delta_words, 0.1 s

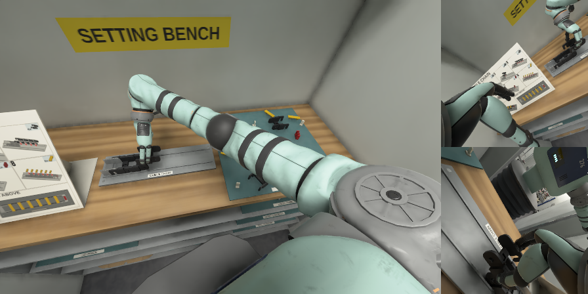R -231 466 334, -25 97 -5, 20 0 -98, 51, tips 13 8 105, 17 71 105, 3 72 105. L -434 276 6, 0 100 -1, 49 -1 -87, 81, tips 13 10 103, 18 -89 104, 3 -90 105. Base. Head -29 47. Camera 541, 3 78 62, 100 -4 0

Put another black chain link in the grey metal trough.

R left 1 down 2 tipaway 0 close 15t502530494i500479497m500490499 L right 0 B500500500
